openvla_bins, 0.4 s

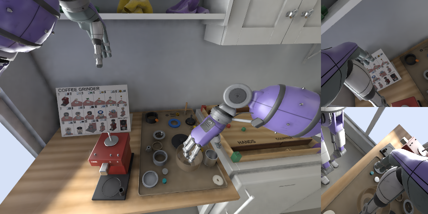R 156 160 448, 16 78 61, -93 32 -16, 96, tips 15 -12 123, 21 106 124, 4 106 125, -13 107 122. L -173 -150 386, 0 82 57, 15 56 -81, 96, tips 15 12 123, 21 -106 124, 4 -106 125, -13 -107 122. Base. Head -9 35. Camera 603, 0 -82 -57

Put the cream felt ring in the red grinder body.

128 128 128 128 128 128 255 128 128 128 128 128 128 128 128 128 128 128 128 128 128 128 128 128 128 255 128 128 128 128 128 128 128 128 128 128 128 128 170 110 122 128 128
